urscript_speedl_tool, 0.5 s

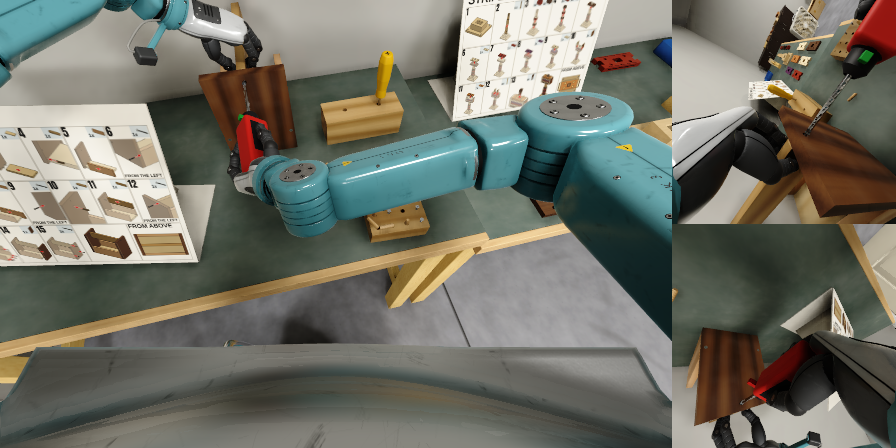R -139 371 355, -23 3 97, -68 71 -18, 35, tips 13 22 124, 24 71 125, 4 74 125. L -186 364 544, 2 94 33, -97 10 -22, 11, tips 15 -34 123, 20 -60 124, 4 -61 124. Base. Head 0 62. Camera 1363, 0 88 47, 100 0 0

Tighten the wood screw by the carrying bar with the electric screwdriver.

speedl(in_tool([0.000, 0.000, 0.000, 0.00, 0.00, 0.00]), a=5) # right
rq_move(202) # right
set_thumb([0.003, 0.000, 0.000]) # right
set_index([0.000, 0.000, 0.000]) # right
set_middle([0.000, 0.000, 0.000]) # right
speedl(in_tool([0.000, 0.000, 0.000, 0.00, 0.00, 0.00]), a=5) # left
rq_move(255) # left
set_thumb([0.000, 0.000, 0.000]) # left
set_index([0.000, 0.000, 0.000]) # left
set_middle([0.000, 0.000, 0.000]) # left
set_base([0.000, 0.000, 0.000])
set_head([0.00, 0.00])
